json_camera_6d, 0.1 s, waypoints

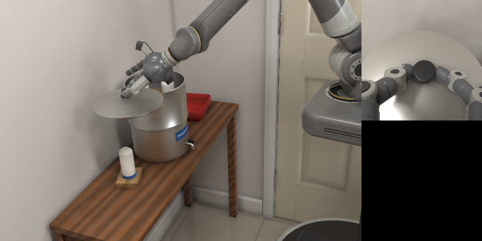R -171 -99 1523, -74 52 42, 16 -47 87, 26, tips 0 -22 175, 30 100 174, 0 27 177, -30 100 174. Base. Camera 1640, -7 -88 -47
{"arm": {"position": [-0.171, -0.099, 1.523], "rotation": [-0.649, -0.712, -0.267, 0.164, -0.474, 0.865], "gripper": 0.026, "thumb": [0.000, -0.022, 0.175], "index": [0.030, 0.100, 0.174], "middle": [0.000, 0.027, 0.177], "ring": [-0.030, 0.100, 0.174]}, "base": [0.000, 0.000, 0.000]}

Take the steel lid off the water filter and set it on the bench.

{"arm": {"position": [-0.183, -0.059, 1.498], "rotation": [-0.645, -0.721, -0.255, 0.195, -0.477, 0.857], "gripper": 0.012, "thumb": [0.000, 0.000, 0.165], "index": [0.030, 0.099, 0.175], "middle": [0.000, -0.010, 0.161], "ring": [-0.030, 0.099, 0.175]}, "base": [0.000, 0.000, 0.000]}
